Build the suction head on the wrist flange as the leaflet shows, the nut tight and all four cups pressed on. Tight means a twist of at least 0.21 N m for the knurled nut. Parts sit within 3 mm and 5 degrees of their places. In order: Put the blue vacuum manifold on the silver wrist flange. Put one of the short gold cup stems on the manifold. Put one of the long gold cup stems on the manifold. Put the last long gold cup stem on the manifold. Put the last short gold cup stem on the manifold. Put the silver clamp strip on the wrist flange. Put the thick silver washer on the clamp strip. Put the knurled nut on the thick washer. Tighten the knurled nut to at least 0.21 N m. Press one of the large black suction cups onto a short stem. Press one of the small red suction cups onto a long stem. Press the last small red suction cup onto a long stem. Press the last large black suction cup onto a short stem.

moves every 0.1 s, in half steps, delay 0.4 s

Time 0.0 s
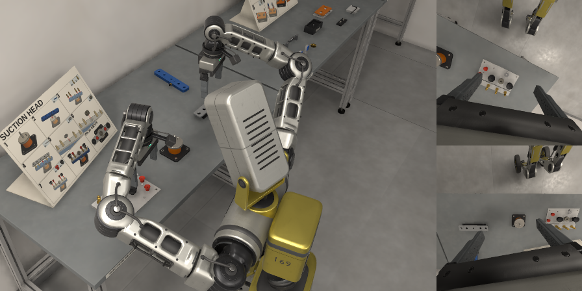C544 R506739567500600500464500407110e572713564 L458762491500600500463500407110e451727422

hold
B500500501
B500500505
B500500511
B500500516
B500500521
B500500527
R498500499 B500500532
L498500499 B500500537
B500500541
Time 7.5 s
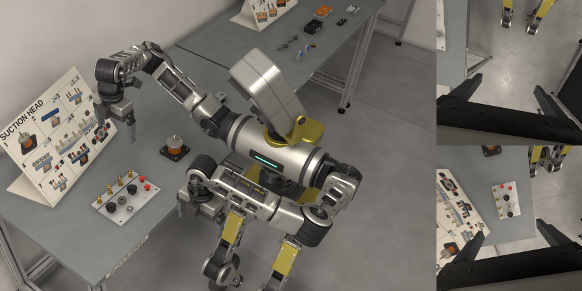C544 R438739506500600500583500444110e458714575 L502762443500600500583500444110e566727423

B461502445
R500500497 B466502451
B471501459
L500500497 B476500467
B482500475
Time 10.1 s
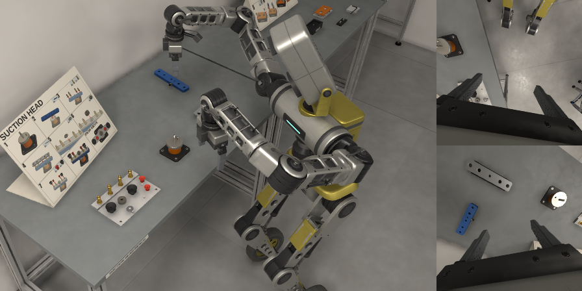C544 R472763626500600499506499400088e533726659 L508762510500600500550500414110e557727461

R484562585502536501495
R483562587500536500500
R483564587500534500496
R483568584502534501500
R482568579502534501497
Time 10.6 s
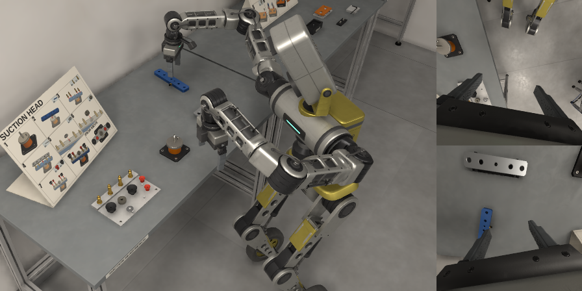C544 R468781649500600499473500404079e539729662 L508763510500600500550500414110e557727461

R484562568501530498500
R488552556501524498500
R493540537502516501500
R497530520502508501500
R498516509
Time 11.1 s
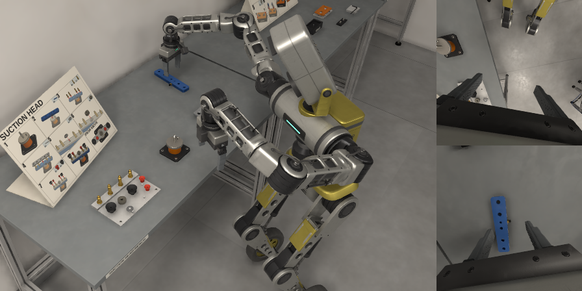C544 R464799672500600499443499418067e535735663 L508763510500600500550500414110e557727461

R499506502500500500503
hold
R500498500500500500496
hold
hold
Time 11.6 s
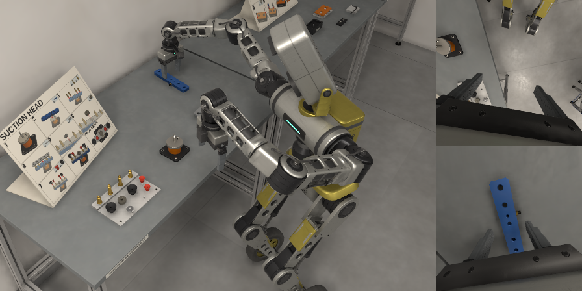C544 R462809681500600500433500426067e530740662 L508763510500600500550500414110e557727461

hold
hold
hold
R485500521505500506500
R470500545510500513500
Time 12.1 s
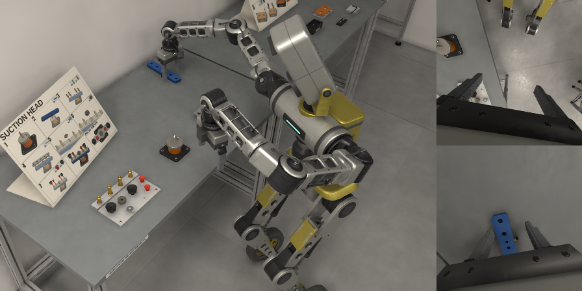C544 R462808682500600500433500426066e530740662 L508763510500600500550500414110e557727461

R462500561515500516500
R458500566517500517500
R459498562514500518500
R464498553514500515500
R471498539512500511500
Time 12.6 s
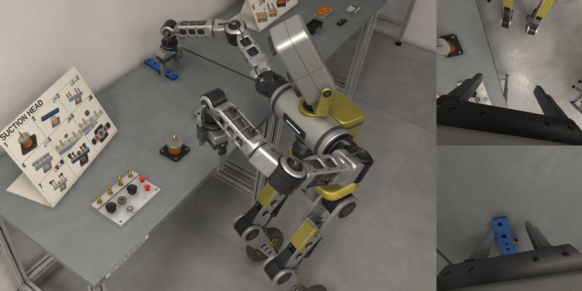C544 R459808686496600503433500426066e529741662 L508763510500600500550500414110e557727461

R482498524507500508500
R490498513
hold
hold
hold
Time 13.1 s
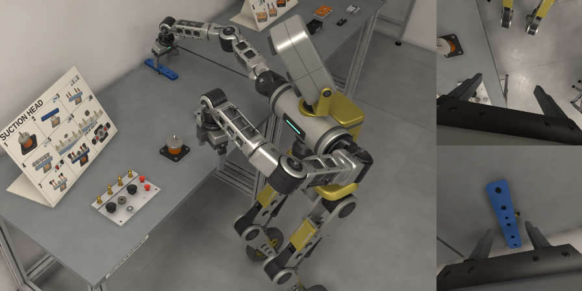C544 R450808701483597516433500426066e523748660 L508763510500600500550500414110e557727461

hold
R500510500
R501522498502498501500
R500530500
R499532502500500500500
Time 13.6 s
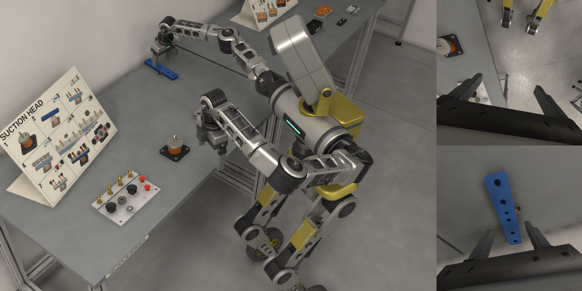C544 R449808703481597517433500426066e522749659 L508763510500600500550500414110e557727461

R498528499
R500522497
R500512500
R500508500
hold
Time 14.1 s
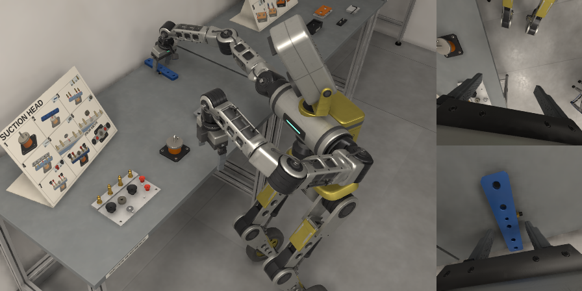C544 R448815702481597517433500425066e522750659 L508763510500600500550500414110e557727461

hold
R501500498500500500464
hold
hold
hold
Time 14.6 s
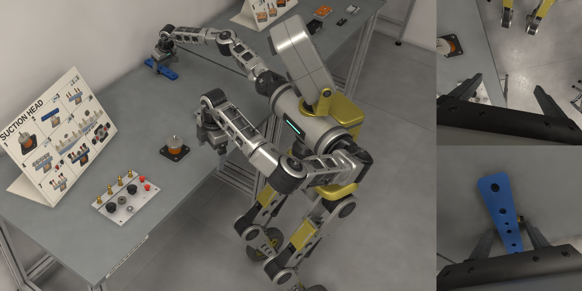C544 R448817702481597517433500425066e521751659 L508763510500600500550500414110e557727461

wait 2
R502492474500490500500
R507486443500478500500
R514480423500470500500
R517478413500466500500
R516478405500466500500e540458510
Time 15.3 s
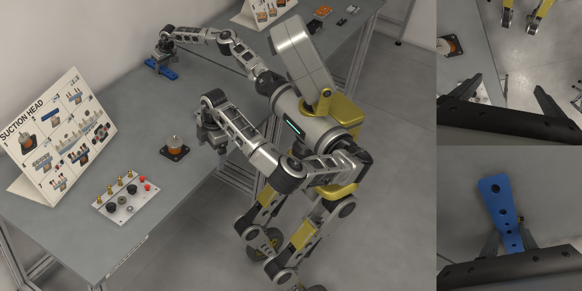C544 R449817702480597517433500425040e522751659 L508763510500600500550500414110e557727461

R516480400498464499500
R519478400498464499500
R520478403499464502500
R521476401499464502500
R521476401500464500500
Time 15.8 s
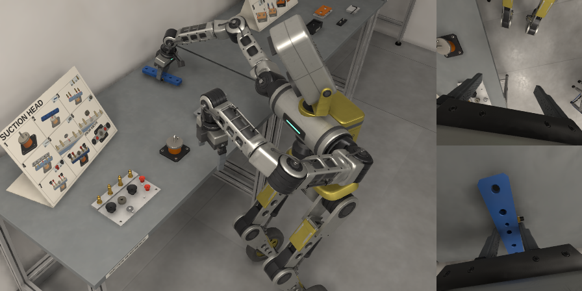C544 R452813682477596512455501410040e532737662 L508763510500600500550500414110e557728461

R521478401500464500500
R520482403498464499500
R520480403498464499500
R520480403500464500500
R521478401500464500500
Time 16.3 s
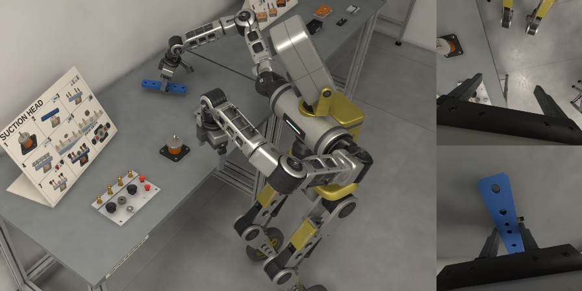C544 R457808655474596504487500401040e538730662 L508763510500600500550500414110e557728461

R520478398498464499500
R518478399500464500500
R518478399499464502500
R521476401497464500500
R523472405498464499500
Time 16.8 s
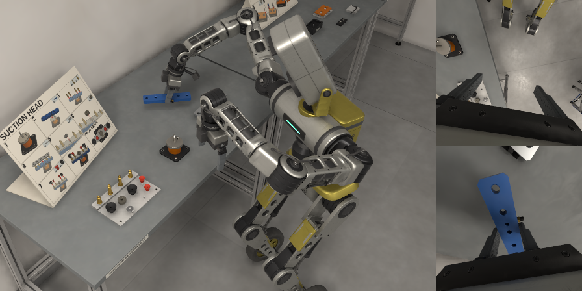C544 R462804632474597496518501402040e538729662 L508763510500600500550500414110e557728461

R522474407500464500500
R521478408500464500500
R517482406500464500500
R516486405500466500500e414636441
R513492412497470500500e428606432
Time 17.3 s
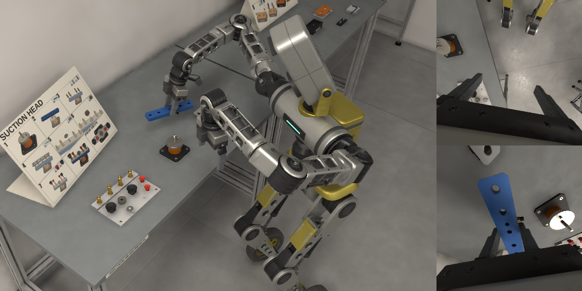C544 R467797605477597487550500413040e530736661 L508763510500600500550500414110e557728461

R512496427499474502500e446566435
R512506450500482500500
R510510470500488500500
R507510488
hold
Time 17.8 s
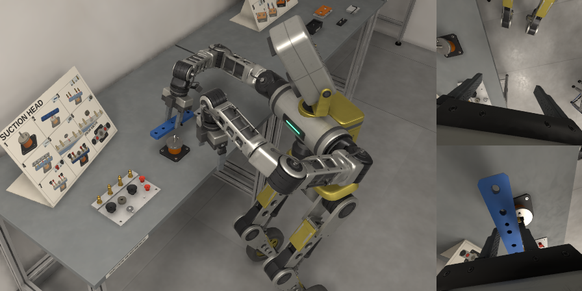C544 R472792577483597480577500436040e510765649 L508763510500600500550500414110e557728461

R502502501
R500500500
hold
hold
R503500500
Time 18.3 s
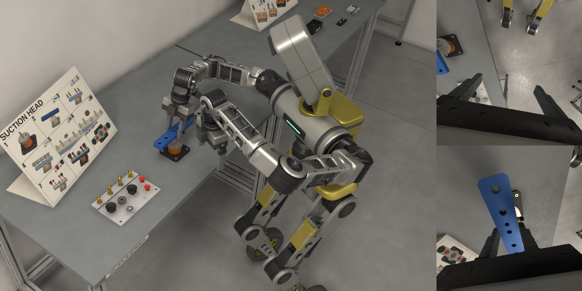C544 R474795570485597479583500444040e506770643 L508763510500600500550500414110e557727461

R503502500
R502504501
R499506502
R499508502
R500510500
R500514500
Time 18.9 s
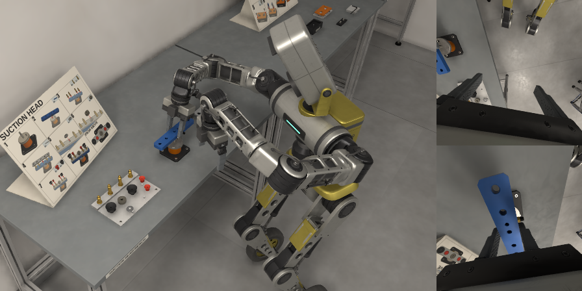C544 R474795570485597478582500443040e506771644 L508763510500600500550500414110e557727461

R500518500
R502520501
R503518500
R503514500
R501510498
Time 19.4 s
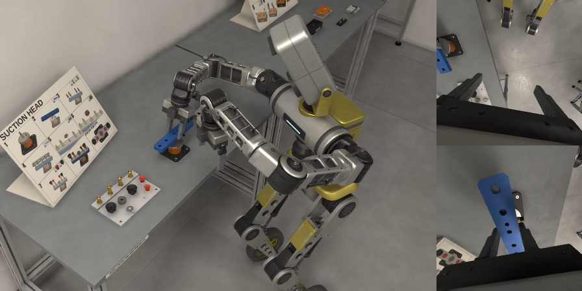C544 R474798570485597478582500443040e507771644 L508763510500600500550500414110e557727461

R501510498
R500510497
R500510497
R500508497
R500504497
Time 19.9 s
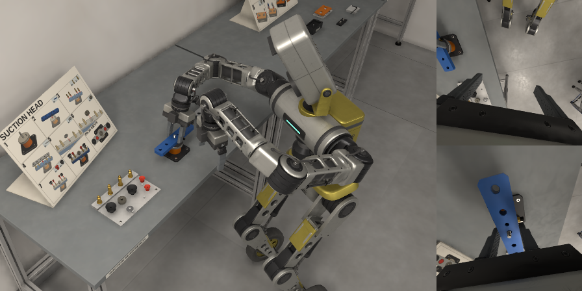C544 R474802570485597479582500443040e508771646 L508763510500600500550500414110e557727461

hold
hold
R500506497500500500514
R500506497500500500512
hold
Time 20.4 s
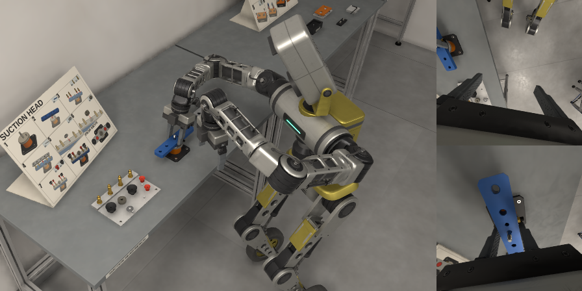C544 R474805570485597479582500443040e509772646 L508762510500600500550500414110e557727461

hold
R500488497
R501460498
R506430502501500498500
R511414506505500496504e475480479
R520410513510500493500e469464475
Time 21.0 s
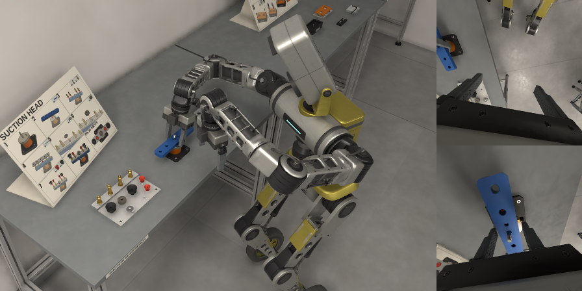C544 R474805570485597479583500443052e508772646 L508763510500600500550500414110e557727461

R536410519518500489500e467450473
R542422521521500485503e472442477
R541442515520500487500e484434491
R535458513516500489500e497432500 Le501500498
R527468510512500491500e503442502
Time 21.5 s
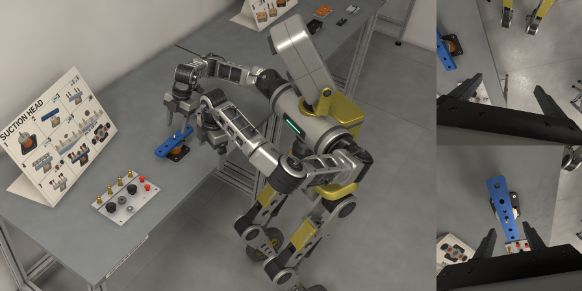C544 R476790570487597481582500443056e503767641 L508762510500600500550500414110e557727461

R517478507508500493500e503462502
R506490505505500496500e502480501
R502496501501500498504e502492501
R500500500500500500500
R500500500500500500497
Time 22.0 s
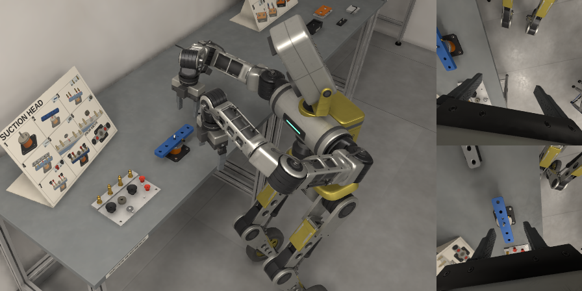C544 R487772575499600498582500443059e500751639 L508763510500600500550500414110e557727461

hold
hold
hold
B502500496
B506500485
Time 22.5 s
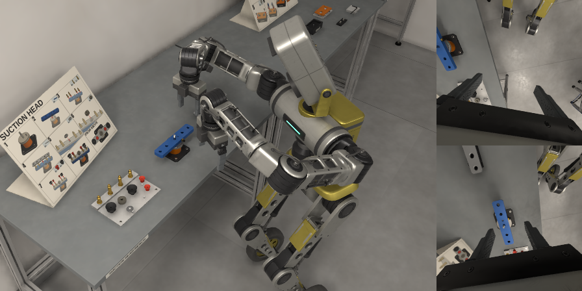C544 R488771575500600500582500443063e500748639 L508763510500600500550500414110e557728461

B512500469
B517499453
R499500502 L498500503 B522499441
B524499434
R499500502500502500500 B526498430
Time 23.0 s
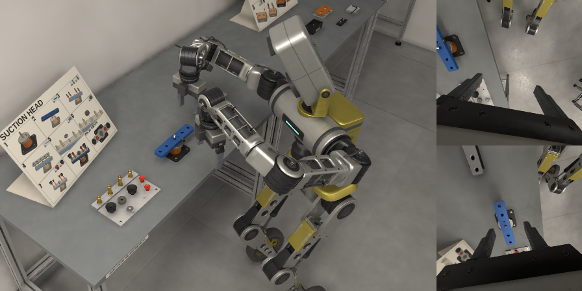C544 R487771578500600500581500441060e501748640 L505762512500600500548500412110e555728461

B525498431
B523499437
B519499447
L501500498 B515499460
B509500476
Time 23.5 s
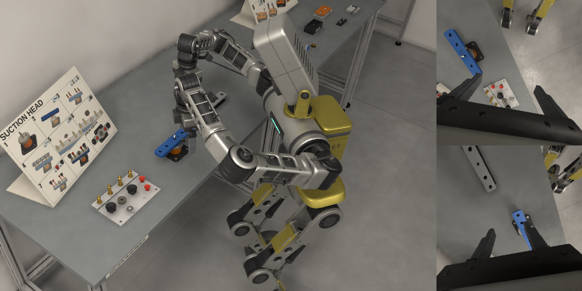C544 R485771598500600500564500423060e511748655 L487762530500600500526500403110e525728469

R501500498 L501500498 B503500489
R501500496500498500500 B500500487
R501500498 B499500473
R500500503500500500500 B500500456
R502500504 B500500443
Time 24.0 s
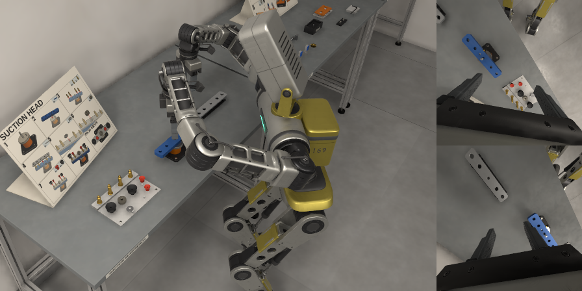C544 R485771612500600500552500414060e522748665 L477763544500600500511500401110e503728479

B500500435
B500500433
B500500436
B500500445
L500500500 B500500459
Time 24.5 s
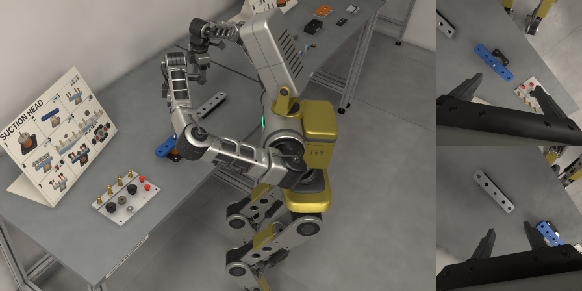C544 R496771625500600500539500408060e537748671 L478763558500600500496500400110e495728489

B501500476
R498500499 L498500499
R497500498 L497500498
hold
L501500498
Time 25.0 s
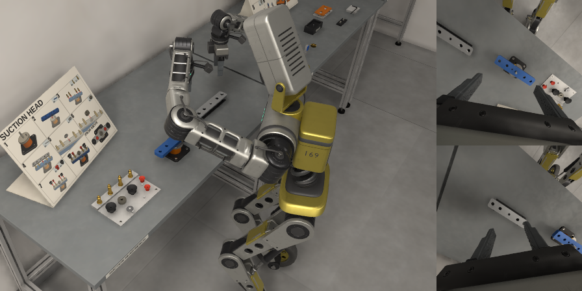C544 R513771639500600500521500402060e565748676 L482762577500600500477500403110e485728508

hold
hold
L486510485500490500493e499494482
L473522470500478500484e497492463
L461532459500468500500e494502454
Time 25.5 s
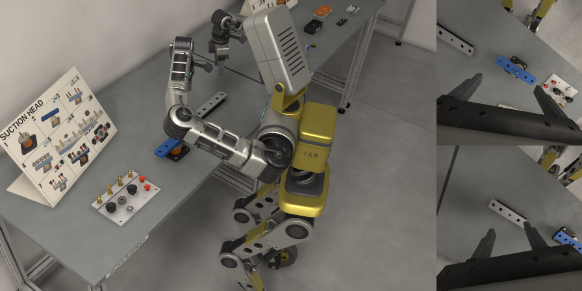C544 R513771640500600500520500402060e566748677 L482762578500600500476500403110e484728509

L456536455500464500491e491512451
L452536450500464500500
L449536448500464500491
L450538450500462500500
L450536453500462500490
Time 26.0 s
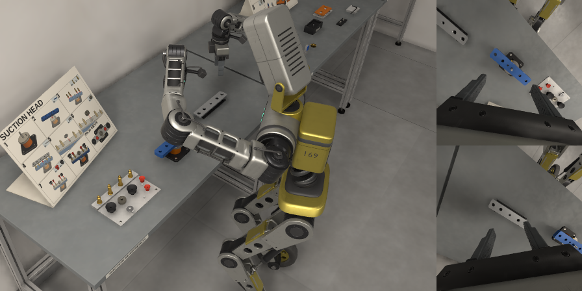C544 R514771640500600500520500402060e566748677 L476768572500600500494500400085e483727503

L452536454500462500500
L452536454500464500491
L453538453500464500500
L455536450499464502491
L457534451499462502500
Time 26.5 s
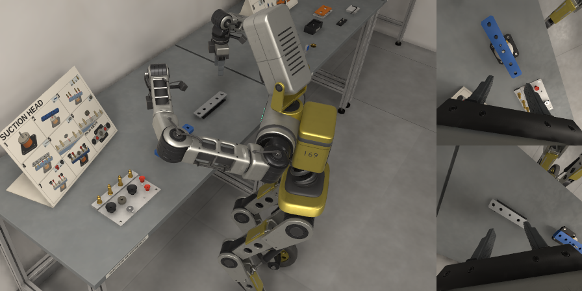C544 R513771640500600500520500402060e566748677 L463778559500600500528500404066e481733491

L454536454500462500491e503512475
L452540454500464500500
L452542454500464500493
L458540456500468500500
L463538463500472500500
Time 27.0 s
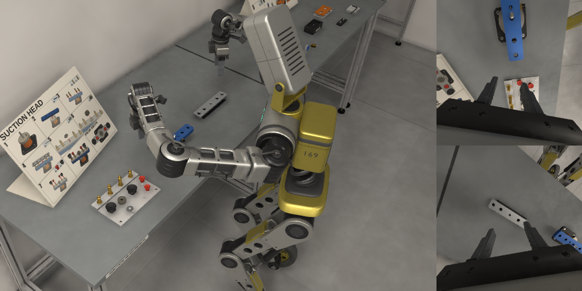C544 R514771640500600500520500402060e566748677 L450787546500600500560500420039e481738482

L473534473499480502500
L483528483499488502500
L493516492
L498504499500500500503
hold
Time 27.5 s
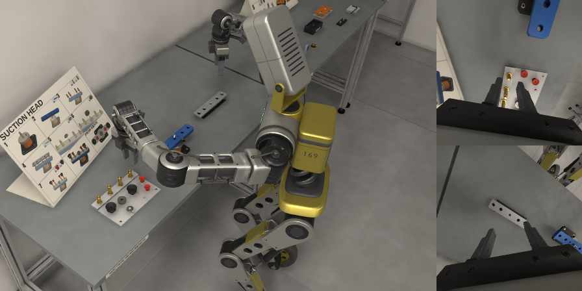C544 R513771640500600500520500402060e566748677 L439797535500600500579500439032e481743477

L502500501500500500495
L500500500
hold
hold
hold
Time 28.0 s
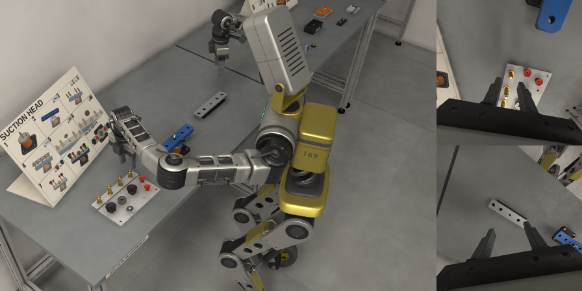C544 R513771640500600500520500402060e566748677 L437801533500600500582500443034e481745476

L504512501
L506528502
L506542499
L504546498e501512496
L503540500
L502528501
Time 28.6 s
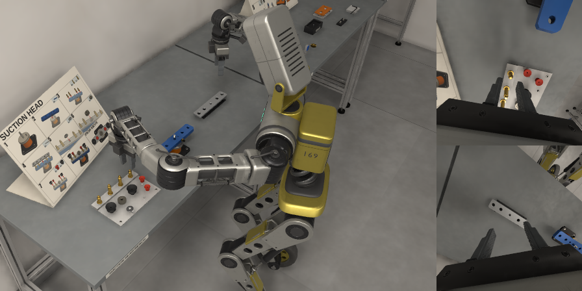C544 R513771640500600500520500402060e566748677 L437801533500600500583500443030e481746476

L503518500
L501512498
hold
hold
L500498500502500501470
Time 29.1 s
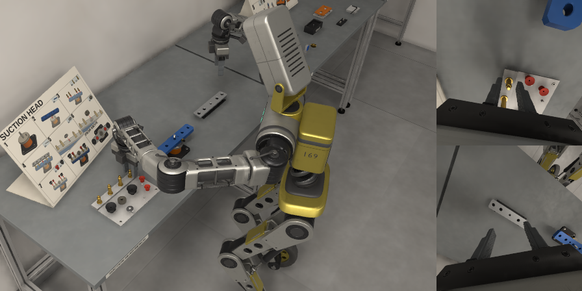C544 R514771640500600500520500402060e566748677 L438812533500600500583500443030e481749476

hold
L500500500500500500500
hold
hold
L501500498
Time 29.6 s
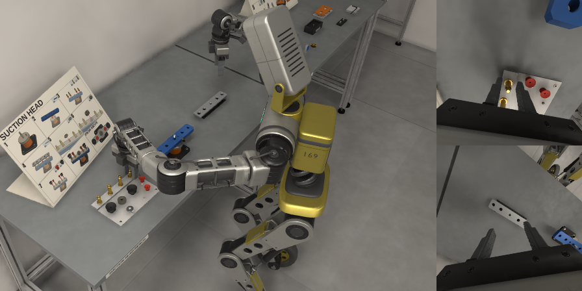C544 R513771640500600500520500402060e566748677 L439814533500600500582500443030e481750475

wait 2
L504470501
L513438510
L533426532
L549434558
L561452572
